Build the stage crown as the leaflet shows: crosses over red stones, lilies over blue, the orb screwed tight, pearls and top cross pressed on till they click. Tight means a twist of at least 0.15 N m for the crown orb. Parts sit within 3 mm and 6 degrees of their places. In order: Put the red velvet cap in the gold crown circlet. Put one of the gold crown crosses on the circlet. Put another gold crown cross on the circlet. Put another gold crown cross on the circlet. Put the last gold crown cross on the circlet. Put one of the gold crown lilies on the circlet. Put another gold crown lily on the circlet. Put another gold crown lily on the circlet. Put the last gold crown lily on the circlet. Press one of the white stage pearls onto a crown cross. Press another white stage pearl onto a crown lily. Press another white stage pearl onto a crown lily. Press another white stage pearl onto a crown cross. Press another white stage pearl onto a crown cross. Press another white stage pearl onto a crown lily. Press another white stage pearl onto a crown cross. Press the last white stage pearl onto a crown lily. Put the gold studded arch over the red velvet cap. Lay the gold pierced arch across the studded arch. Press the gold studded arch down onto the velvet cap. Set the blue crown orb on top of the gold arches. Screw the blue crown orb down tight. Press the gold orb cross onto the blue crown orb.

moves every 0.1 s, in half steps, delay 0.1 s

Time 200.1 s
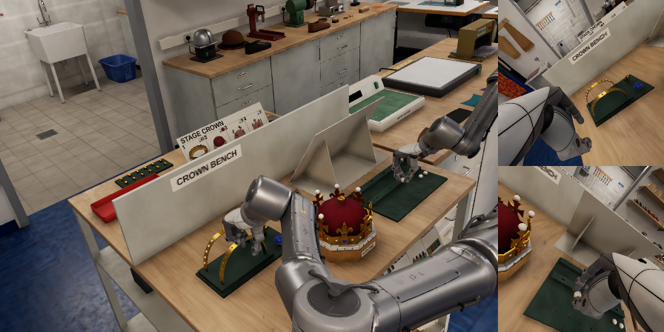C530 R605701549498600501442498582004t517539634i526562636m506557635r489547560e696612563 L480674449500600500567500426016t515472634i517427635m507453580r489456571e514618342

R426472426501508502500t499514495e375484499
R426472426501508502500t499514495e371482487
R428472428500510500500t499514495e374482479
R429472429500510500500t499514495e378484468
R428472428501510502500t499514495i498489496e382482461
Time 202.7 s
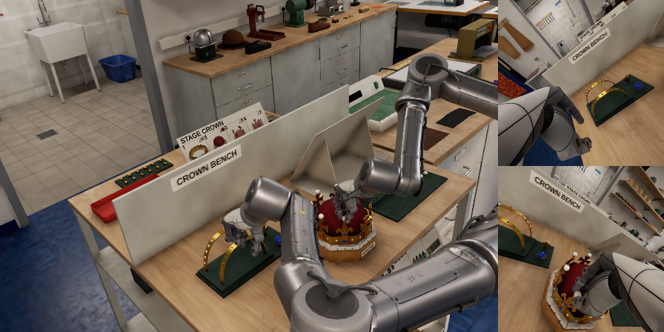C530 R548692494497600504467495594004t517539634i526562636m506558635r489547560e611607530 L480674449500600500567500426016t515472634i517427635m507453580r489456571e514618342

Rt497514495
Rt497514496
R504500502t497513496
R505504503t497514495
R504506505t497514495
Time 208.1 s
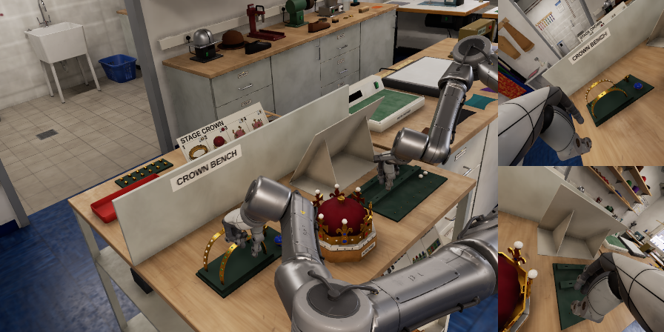C530 R591697540498600502499498600019t516533634i525568635m507568635r489543571e657607559 L480674449500600500567500426016t515472634i517427635m507453580r489456571e514618342

R575526573500514500500e582516516
R574526574500514500500e577516510
R574524574499514498500e580514508
R574524574499514498500e574514503
R574526574500514500500e571512500
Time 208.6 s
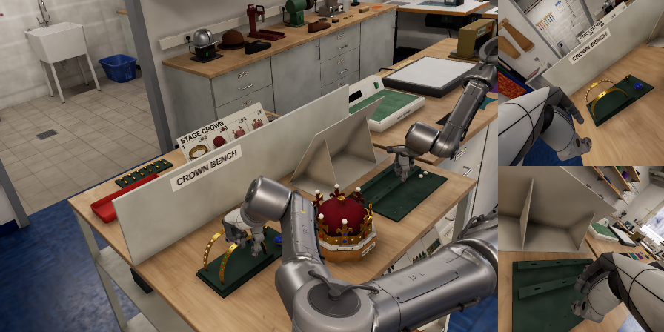C530 R610704561499600501512499599019t516533634i525568635m507568635r489543571e680611564 L480674449500600500567500426016t515472634i517427635m507453580r489456571e514618342

R575526573500514500500e568512497
R574524574500516500500e564512495
R572524572500514500500e557510493
R572524572500514500500e553510491
R571524571500514500500e543510492
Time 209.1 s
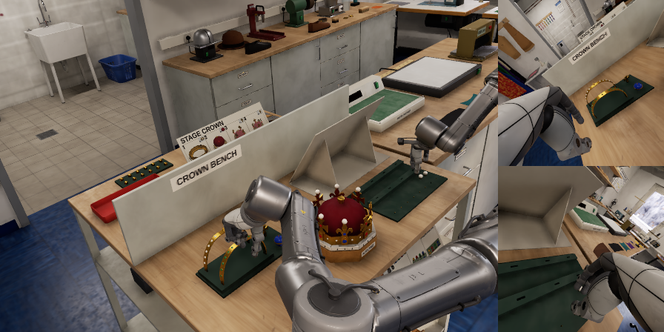C530 R630711581500600500525500597019t516533634i525568635m507568635r489543571e699614563 L480674449500600500567500426016t515472634i517427635m507453580r489456571e514618342

R565528563503514500500e530514495
R554532551503512500500e517516498
R533534530500508500500
R513532512
R503518500
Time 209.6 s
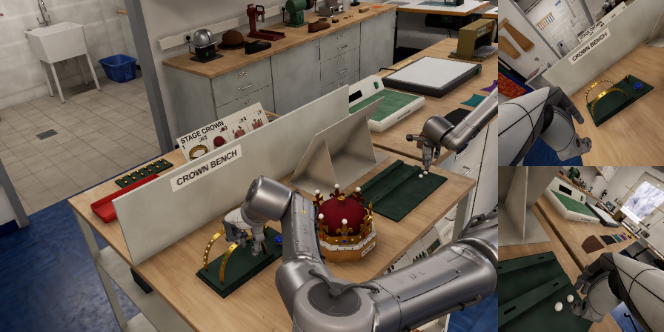C530 R645720597500600499536501593019t516533634i525568635m507568635r489543571e707617561 L480674449500600500567500426016t515472634i517427635m507453580r489456571e514618342

R502504499
hold
hold
hold
hold
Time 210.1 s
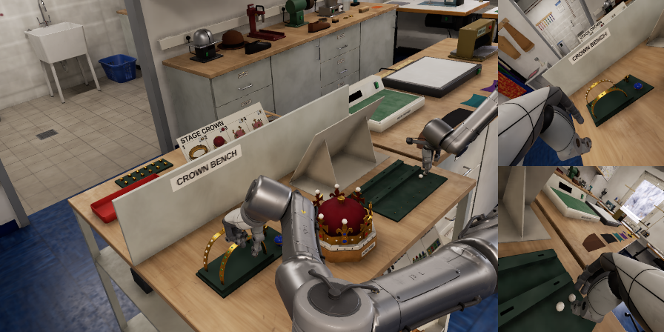C530 R645723597500600500536500593019t516533634i525568635m507568635r489543571e707619562 L480674449500600500567500426016t515472634i517427635m507453580r489456571e514618342

R500498497
R499498496
hold
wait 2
R501512502
R501522502
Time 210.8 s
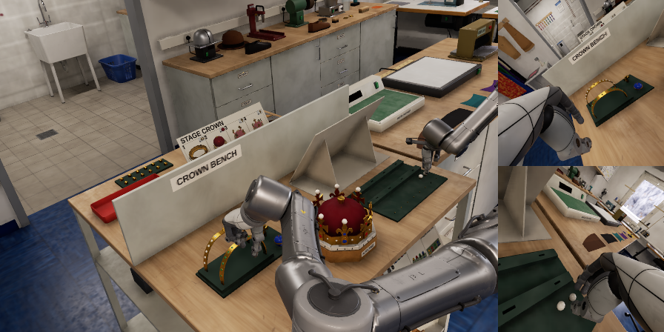C530 R645723597500600500536500593019t516533634i525568635m507568635r489543571e707619562 L480674449500600500567500426016t515472634i517427635m507453580r489456571e514618342

R500524500
R499518498
R502508499
hold
hold
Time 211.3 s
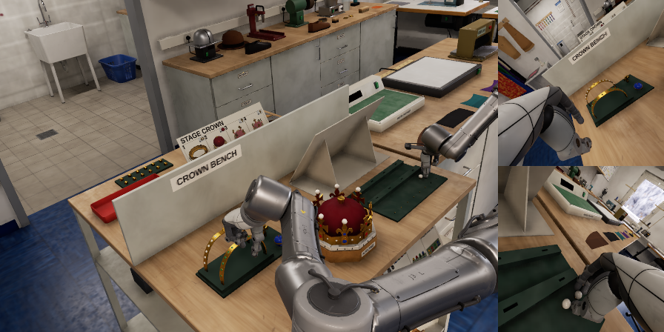C530 R644728597500600500536500593019t516533634i525568635m507568635r489543571e705622563 L480674450500600500567500426016t515472634i517427635m507453580r489456571e514618342

Rt500501500i500498500m500499500
Rt501504500i500495500m500495500
Ri500495500
Rt501504500i500495500m500495500
Rt501504500i500495500m500495500
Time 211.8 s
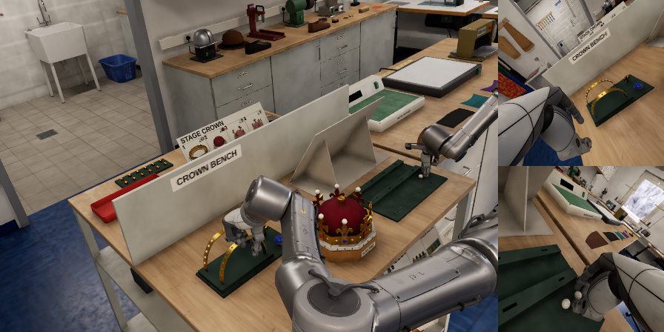C530 R644728597500600500536500593012t516536634i525564636m507564635r489543571e705622563 L480674449500600500567500426016t515472634i517427635m507453580r489456571e514618342

Rt500499500i500499500m500495500
Rm500495500
Rt501505499i500496499m499499499
Rt501512497i499493498m499498498r500500498
Rt501512497r500500497
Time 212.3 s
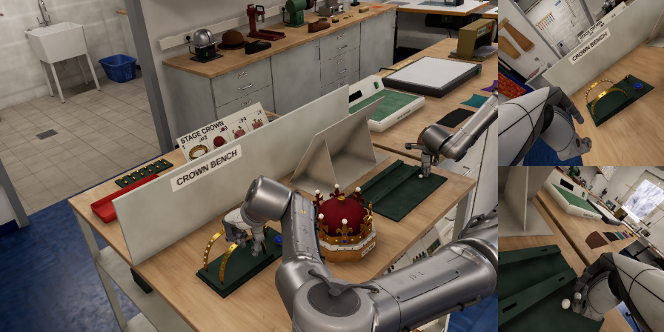C530 R644728597500600500536500593009t516535634i526561636m507559636r489543571e705622563 L480674449500600500567500426016t515472634i517427635m507453580r489456571e514618342

Rt501508498i499495498r500500497
Rt501509497i499494498r500500497
Rt501511497i498493498m500497499r500500497
Rt501511497r500500497
Rt501511497i498492497r500501497
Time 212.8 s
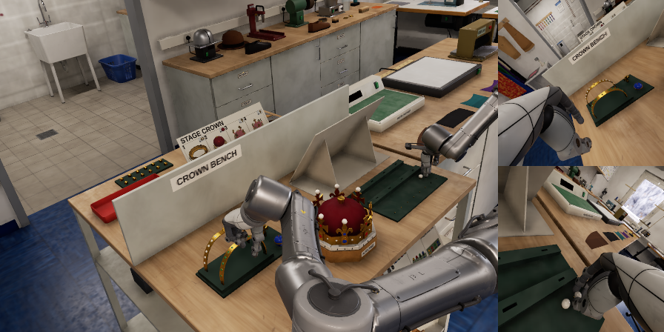C530 R644728597500600500536500593006t516538634i526561636m506559635r489543566e705622563 L480674449500600500567500426016t515472634i517427635m507453580r489456571e514618342

R502496499t501511497r500501497
R500476497500498500500t501511497r500501497
R495454491500494500500t501511497e510474494
R477448470501486502500t500511497r500501498e500468494
R459452446501478502500t500511496e490478498
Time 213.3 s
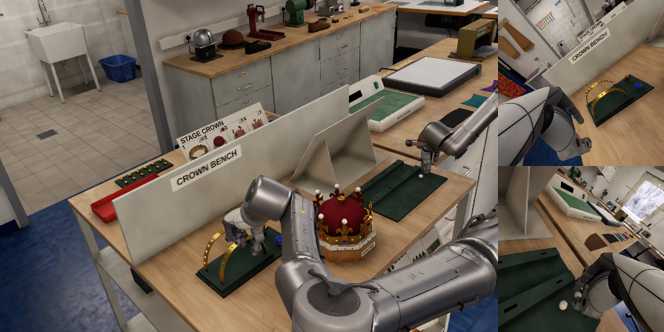C530 R644723597500600500534500594005t516538634i526561636m506559635r489545562e707619562 L480674450500600500567500426016t515472634i517427635m507453580r489456571e514618342

R446462431500472500500t501512496i498491497r500502499e483488502
R439470423500470500500t501514495m500496498e473492505
R437472423500470500500t501515495i498490496m500495498e467494507
R437470423501470502500t501515495e462492508
R439472423501470502500t501514495e460492508
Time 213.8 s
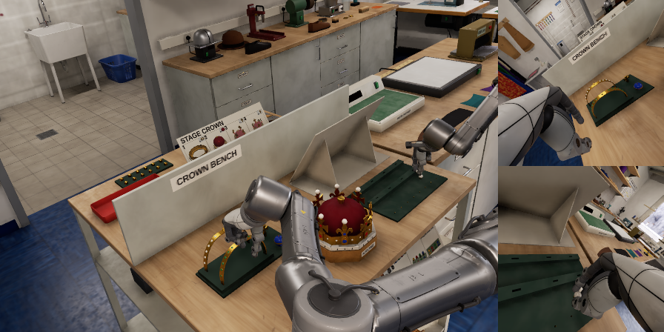C530 R629713578499600501510499600005t517539634i526561636m507559635r489547560e702615562 L480674449500600500567500426016t515472634i517427635m507453580r489456571e514619342

R440472420500470500500t501515495i497490496e454492508
R438472421498470501500t501515495e450490506
R439472423498470501500t501515495e442488503
R438470421498470501500t500514495e438488501
R438470421501470502500t500514495m500496498e435490501
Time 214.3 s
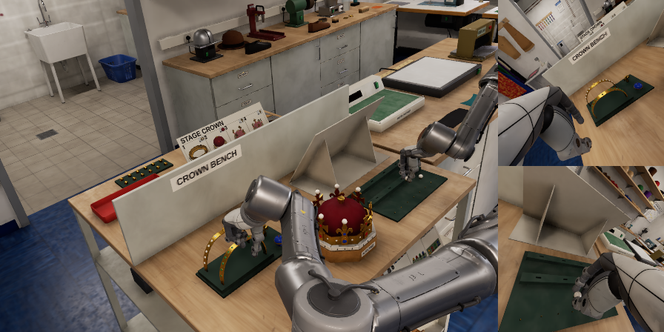C530 R612705557498600502481498598005t517539634i526561636m507559635r489547560e689612564 L480674449500600500567500426016t515472634i517427635m507453580r489456571e514618342

R439472423501470502500t500514495e432488498
R439472423498472501500t500515495e432482495
R439472423498470501500t500515495e414440476
R439470423501470502500t500515495e398410458
R441468422501470502500t500515495e411430458
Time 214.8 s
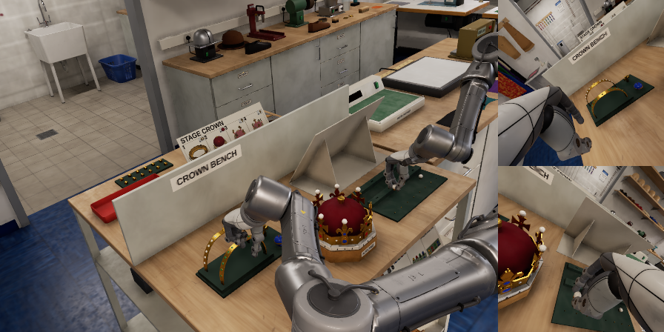C530 R595698536497600502454497589005t517539634i526561636m507559635r489547560e668605561 L480674449500600500567500426016t515472634i517427635m507453580r489456571e514618342

R441470422500470500500t500515495e430462468
R441470424498470501500t500515495e440476470
R441470424500470503500t500515495i497489496e441478468
R441470424500470503500t500515495e443480467
R442474426500472503500t500515495
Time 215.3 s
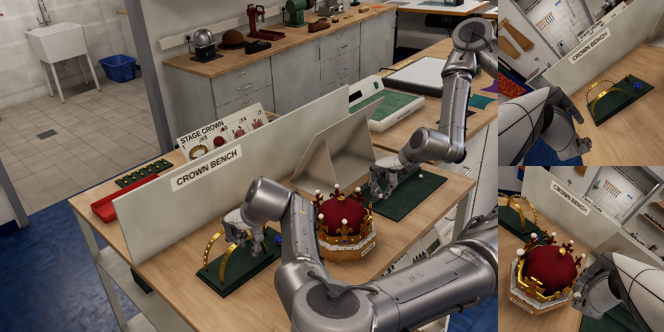C530 R577690514496600502431496572005t517539634i526561636m507559635r489547560e648592550 L480674449500600500567500426016t515472634i517427635m507453580r489456571e514619342

R450488435498474501500t500515495
R463504453500478500500t500515495
R482520479500486503500t500515495
R494528500t500514495e488528508
R502518506t500514495e494516505
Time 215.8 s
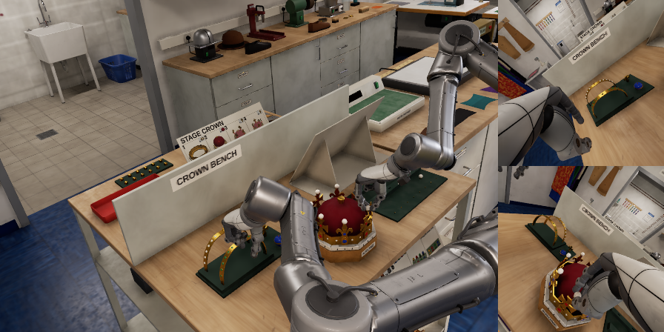C530 R565689499495600502417495556005t517539634i526561636m507559635r489547560e636593544 L480674449500600500567500426016t515472634i517427635m507453580r489456571e514619342

R504506502500500500500t500515495e498508504
Rt500515495e500504503
Rt500515495
Rt500514495
R501502504t500514495
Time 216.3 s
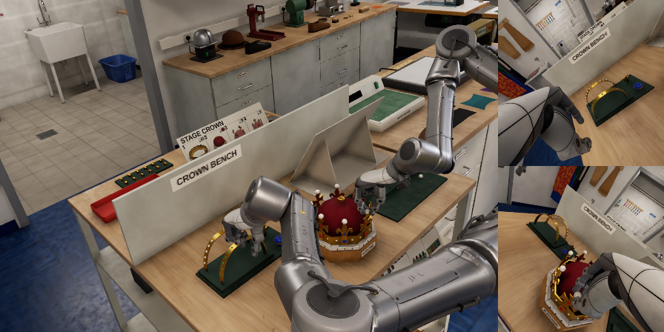C530 R565692500495600501417495556005t517539634i526561636m507559635r489547560e635595545 L480674449500600500567500426016t515472634i517427635m507453580r489456571e514618342

R500504506t500515495
R500506503t500515495m500497498
R501504502t500515495
R503504503t499514495
R503504503t499514495
